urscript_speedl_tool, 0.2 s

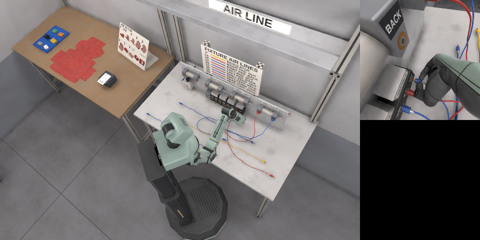R 178 1879 1092, -4 78 62, 70 47 -54, 0, tips 23 42 129, 25 67 131, 8 55 76, -13 52 67. Base. Camera 1925, -13 86 50, 99 15 0

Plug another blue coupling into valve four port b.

speedl(in_tool([0.005, 0.001, -0.003, 0.00, 0.00, 0.00]), a=5)
rq_move(255)
set_thumb([0.000, 0.005, 0.000])
set_index([0.000, 0.000, 0.000])
set_middle([0.000, 0.000, 0.000])
set_ring([0.000, 0.000, 0.000])
set_base([0.000, 0.000, 0.00])
